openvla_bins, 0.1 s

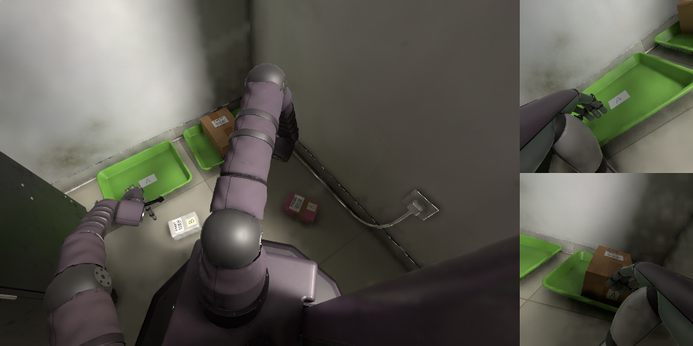R -68 -68 1111, -42 47 78, -41 -86 31, 114, tips 15 -25 137, 21 109 141, 4 109 141, -13 110 136, -28 111 118. L -465 131 1024, -4 42 91, 57 76 -33, 114, tips 15 25 137, 21 -109 141, 4 -109 141, -13 -110 136, -28 -111 118. Camera 1034, 0 -52 -86

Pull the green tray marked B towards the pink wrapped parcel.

128 128 128 128 127 128 255 128 128 128 128 128 128 128 128 128 128 128 128 128 128 128 128 128 128 128 128 128 255 128 128 128 128 128 128 128 128 128 128 128 128 128 128 128
